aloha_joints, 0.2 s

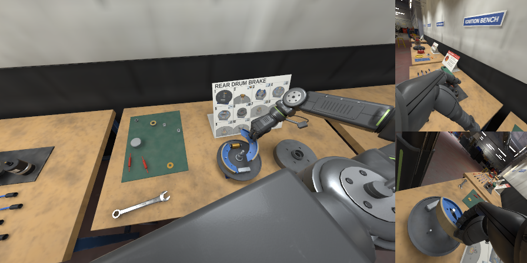R joints 87 101 -108 113 122 -64 -88, 305 -382 163, -1 1 -100, 7 100 1, 1, tips 13 33 104, 19 47 105, 5 46 105, -9 36 47, -18 35 42. L joints 57 137 -42 140 83 -38 109, 365 410 472, 65 -36 -67, -51 -86 -3, 81, tips 13 10 103, 18 -89 104, 3 -89 105, -11 -90 102, -24 -88 86. Torso joints 786. Base. Head -23 54. Camera 118 -29 646, 54 -23 -81, -39 -92 0
[1.002, 2.392, -0.726, 2.446, 1.451, -0.663, 1.898, 1.00, 0.013, 0.010, 0.103, 0.018, -0.089, 0.104, 0.003, -0.089, 0.105, -0.011, -0.090, 0.102, -0.024, -0.088, 0.086, 1.518, 1.761, -1.881, 1.975, 2.134, -1.125, -1.537, 0.01, 0.013, 0.033, 0.104, 0.019, 0.047, 0.105, 0.005, 0.046, 0.105, -0.009, 0.036, 0.047, -0.018, 0.035, 0.042, 0.786, 0.000, 0.000, 0.000, -0.398, 0.950]

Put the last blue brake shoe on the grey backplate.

[1.002, 2.392, -0.727, 2.446, 1.451, -0.663, 1.898, 1.00, 0.013, 0.010, 0.103, 0.018, -0.089, 0.104, 0.003, -0.089, 0.105, -0.011, -0.090, 0.102, -0.024, -0.088, 0.086, 1.476, 1.753, -1.946, 1.928, 2.149, -1.083, -1.667, 0.00, 0.017, 0.064, 0.086, 0.016, 0.028, 0.096, 0.004, 0.028, 0.094, -0.009, 0.036, 0.047, -0.018, 0.035, 0.042, 0.786, 0.000, 0.000, 0.000, -0.398, 0.950]
